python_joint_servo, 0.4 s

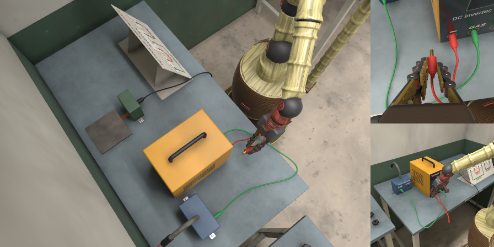R joints -31 -24 41 105 -25 41 69, 482 185 942, 43 -7 -90, -34 -93 -9, 19. Torso joints 38. Base. Camera 883 223 2136, -23 -25 -94, -66 75 -4
arm.servo_j([-0.546, -0.417, 0.711, 1.830, -0.440, 0.711, 1.211])
arm.gripper.move(0.019)
torso.move(0.038)
base.move(0.000, 0.000, 0.000)

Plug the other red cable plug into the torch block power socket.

arm.servo_j([-0.496, -0.177, 0.713, 1.616, -0.492, 0.654, 1.132])
arm.gripper.move(0.000)
